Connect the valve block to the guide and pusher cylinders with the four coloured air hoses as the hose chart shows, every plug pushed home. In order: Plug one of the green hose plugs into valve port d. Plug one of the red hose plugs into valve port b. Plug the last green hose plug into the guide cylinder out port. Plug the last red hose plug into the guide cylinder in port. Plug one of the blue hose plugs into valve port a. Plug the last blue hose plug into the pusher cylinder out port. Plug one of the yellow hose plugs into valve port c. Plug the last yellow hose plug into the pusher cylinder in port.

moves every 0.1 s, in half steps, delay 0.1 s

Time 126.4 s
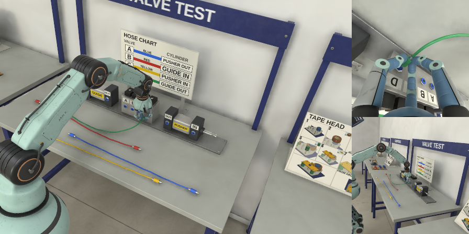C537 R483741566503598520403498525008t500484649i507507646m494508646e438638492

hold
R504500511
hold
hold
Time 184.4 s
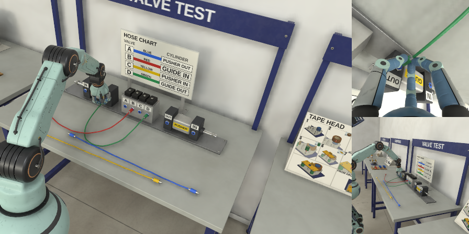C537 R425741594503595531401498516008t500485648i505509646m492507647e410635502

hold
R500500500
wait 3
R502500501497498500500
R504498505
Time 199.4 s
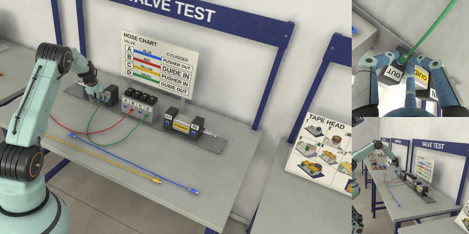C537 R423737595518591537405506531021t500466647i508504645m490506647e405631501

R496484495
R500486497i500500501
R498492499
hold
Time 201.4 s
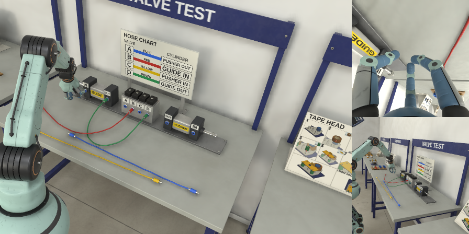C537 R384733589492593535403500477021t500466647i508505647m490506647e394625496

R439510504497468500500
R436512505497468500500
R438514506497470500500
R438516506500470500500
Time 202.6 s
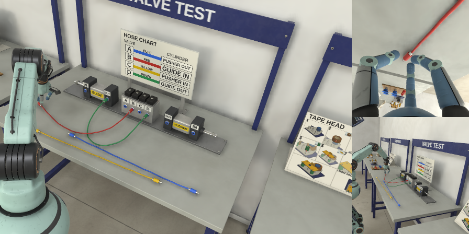C537 R343747593477595519435500424021t500466647i508505647m490506647e377644508

R478518503500492500500
R489508502
R497500500
hold
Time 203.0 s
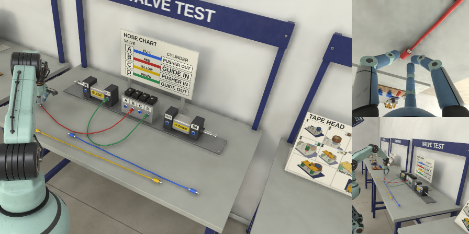C537 R339750593477596518438500422021t500466647i508505647m490506647e376647509

R500500500
hold
R500504500
R500506500
R503512500
R503514500
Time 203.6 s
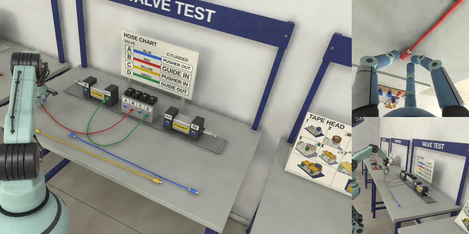C537 R339750593477596518438500422021t500466647i508505647m490506647e376648509

R500516500500502500500
R500514500
R500510500
R500506500
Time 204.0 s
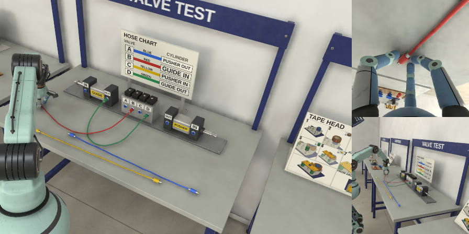C537 R340754593477596518437500422021t500466647i508505647m490506647e376650510

R500504500
hold
Ri501500500
hold
Rt500510500m506496497
Rt500511502i495497497
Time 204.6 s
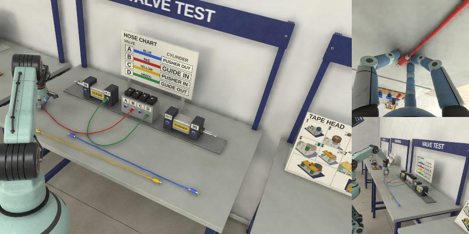C537 R340754593477595518437500422020t500467647i508505646m490506647e375650510

Rt500512502i491494495
Rt500514499i492495495
Rt500516498i496498498
Rt500518496i498499499
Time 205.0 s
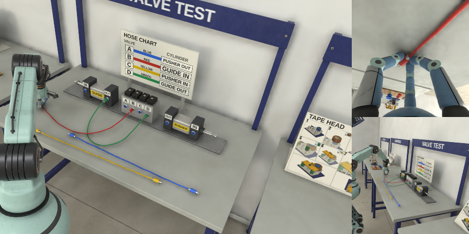C537 R340754593477595519437500422009t500477649i506503645m493503645e376650510

Rt500520493i497497498
Rt500525489i495492496m504495498
Rt500527485i493487493m506489496
Ri491482490m508484493
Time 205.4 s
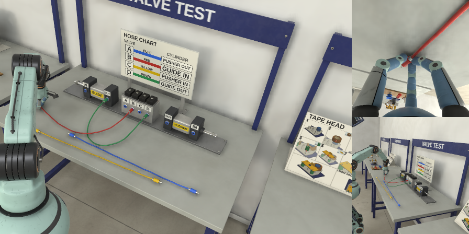C537 R340754593477595519437500422008t500485649i506509647m493509647e376650510

Rt500524485i491480490m508481491
Rt500523485m509480490
hold
R500502500
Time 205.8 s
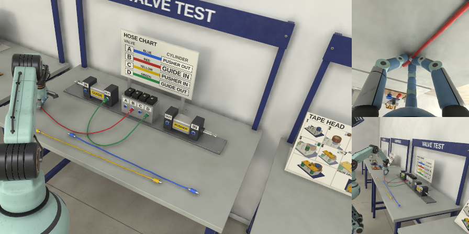C537 R340754593477595519437500422007t500485648i506507646m493508647e375650510

R501494498
R503484500
R506472502
R512464504500502500500
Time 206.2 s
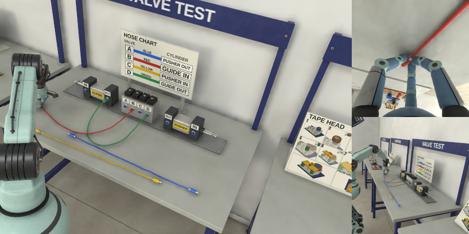C537 R340752593477595518437500422007t500484648i506507646m494507646e376648509

R521462508500510500500
R530466513498518499500
R535474514498522499500
R534480515500526500500
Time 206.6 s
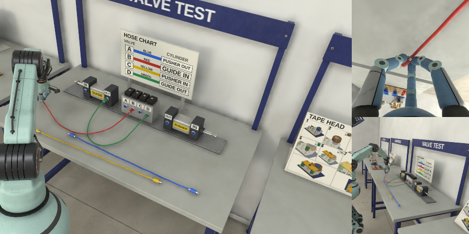C537 R345744595479596520430500429007t500484648i506507646m494507646e379644508

R532484514500526500500
R532488514498526499500
R535490514500528500500
R538494513500528500500
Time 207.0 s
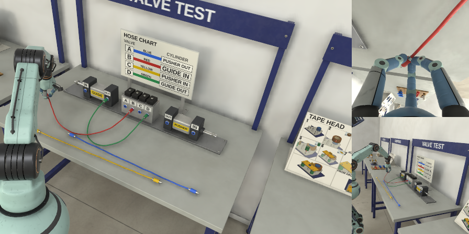C537 R353741599483596523417499444007t500484648i506507646m494507646e381643508

R540494510500526500500
R540494507500526500500
R540496507501528498500
R542498507501528498500
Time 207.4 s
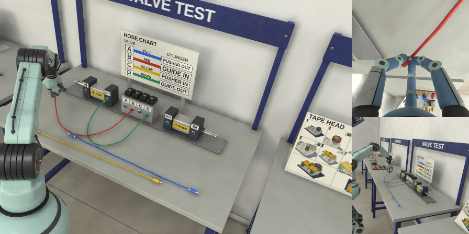C537 R362740601488596527407499463007t500484648i506507646m494507647e384641508

R542498507500526500500
R542496507500526500500
R540498507498528499500
R541498506498528499500
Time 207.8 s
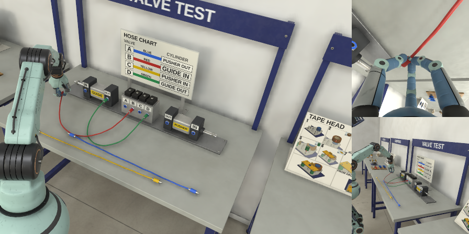C537 R371739603494596529402499483007t500484648i506507646m494507647e387641508

R538498506500526500500
R538498506500526500500
R539502505500528500500
R538504503501528498500
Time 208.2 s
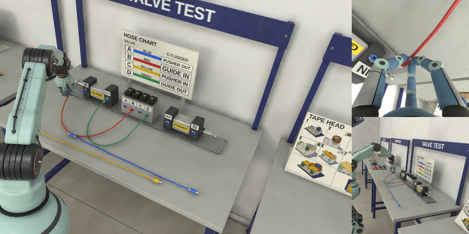C537 R379739604499596529400499500007t500484648i506507646m494507647e389642508

R535506507501526498500
R534508511500526500500
R531506516500520500500
R524504521500512500500
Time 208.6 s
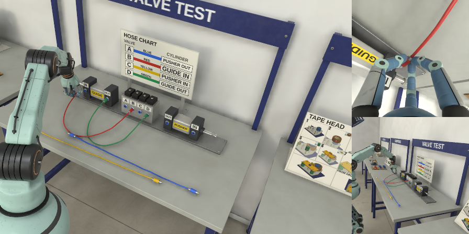C537 R388740606506596528403499523007t500484648i506506646m494507647e391645510

R517504520500506500500
R512502514500504500500
R507500508
hold
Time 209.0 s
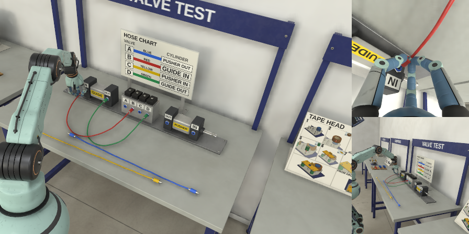C537 R391741610507596528404499528007t500484648i506506646m493507647e392649512

hold
hold
R499502502
R499502504
R501502506
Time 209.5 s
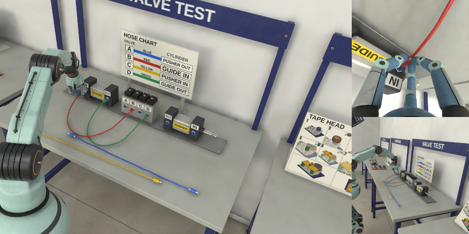C537 R391741610507596528404499528007t500484648i506506646m493507647e392649512

hold
R502500501
hold
hold
R500500503
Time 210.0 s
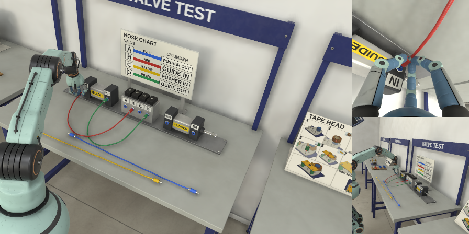C537 R392741611507596528404499528007t500484648i506506646m493507647e392650512

hold
R502500504500502500500
R502498507
hold
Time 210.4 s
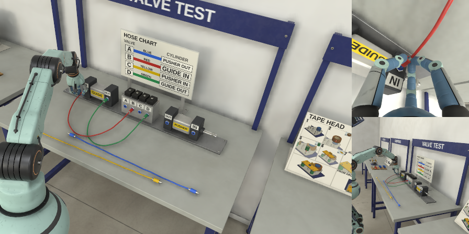C537 R392741612507596528404499528007t500484648i506506646m493507647e392651513

R502500504
R501500506
R501500506
hold
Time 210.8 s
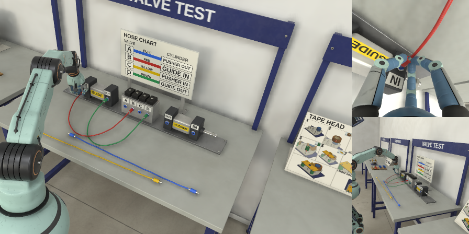C537 R392741612507596528404499529007t500484648i506506646m494507646e392652513

hold
R502500504
hold
R504502508
R504500511
R504500511
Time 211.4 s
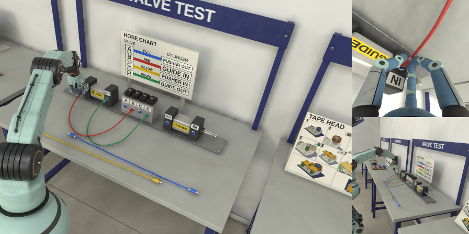C537 R392741613507596528404499529007t500484648i506506646m494507646e392654514

R506500509
R506502512
R508502516
R508502516
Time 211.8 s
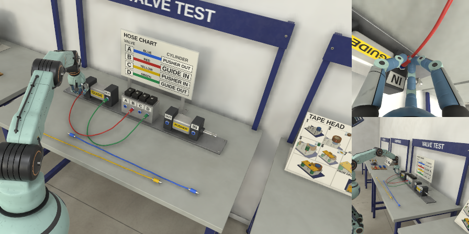C537 R393741614507596527404499529007t500484648i507506646m494507646e392655514

R508500516
R506502515
R506502512
hold
